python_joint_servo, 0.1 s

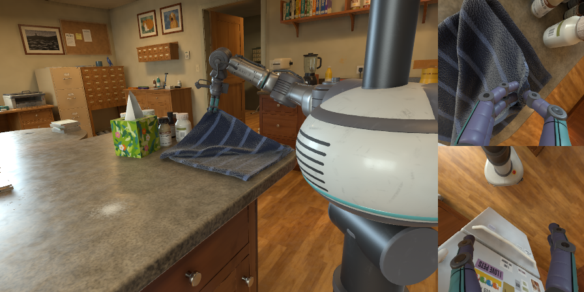R joints 149 -8 56 82 -22 -75 -30, 270 55 1098, 0 0 -100, 0 100 0, 83, tips 0 -50 96, 8 49 97, -8 49 97. L joints 91 86 -119 80 109 -102 108, -197 553 1060, -17 28 -94, 6 96 28, 1, tips 0 17 95, 8 4 95, -8 5 95. Torso joints 329. Camera -282 -329 1197, 11 95 -28, 99 -13 -5
right.servo_j([2.607, -0.135, 0.986, 1.438, -0.384, -1.305, -0.523])
right.gripper.move(0.083)
right.move_thumb(0.000, -0.050, 0.096)
right.move_index(0.008, 0.049, 0.097)
right.move_middle(-0.008, 0.049, 0.097)
left.servo_j([1.588, 1.493, -2.071, 1.391, 1.895, -1.786, 1.890])
left.gripper.move(0.001)
left.move_thumb(0.000, 0.017, 0.095)
left.move_index(0.008, 0.004, 0.095)
left.move_middle(-0.008, 0.005, 0.095)
torso.move(0.329)

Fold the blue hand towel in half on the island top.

left.servo_j([1.589, 1.556, -2.058, 1.103, 1.982, -1.694, 1.932])
left.gripper.move(0.000)
left.move_thumb(0.000, 0.001, 0.088)
left.move_index(0.008, 0.015, 0.088)
left.move_middle(-0.008, 0.015, 0.088)
